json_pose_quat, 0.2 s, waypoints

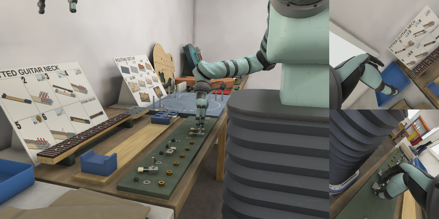R 275 -204 37, 0 0 -100, -5 100 0, 32, tips 12 17 104, 18 62 105, 4 62 105. L 508 254 400, 0 0 -100, -100 0 0, 47, tips 13 2 104, 12 -80 105, 5 -36 62. Base. Camera 77 774 329, 32 -92 -24, -94 -33 0
{"right": {"position": [0.275, -0.204, 0.037], "rotation": [0.001, -0.024, 1.000, 0.001], "gripper": 0.032, "thumb": [0.012, 0.017, 0.104], "index": [0.018, 0.062, 0.105], "middle": [0.004, 0.062, 0.105]}, "left": {"position": [0.508, 0.254, 0.400], "rotation": [0.000, -0.706, 0.708, -0.001], "gripper": 0.047, "thumb": [0.013, 0.002, 0.104], "index": [0.012, -0.080, 0.105], "middle": [0.005, -0.036, 0.062]}, "base": [0.000, 0.000, 0.000]}

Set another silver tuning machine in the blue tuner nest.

{"right": {"position": [0.276, -0.203, 0.025], "rotation": [-0.005, -0.020, 1.000, 0.003], "gripper": 0.027, "thumb": [0.013, 0.020, 0.104], "index": [0.018, 0.060, 0.105], "middle": [0.003, 0.062, 0.105]}, "left": {"position": [0.509, 0.254, 0.400], "rotation": [-0.002, -0.707, 0.707, -0.003]}}
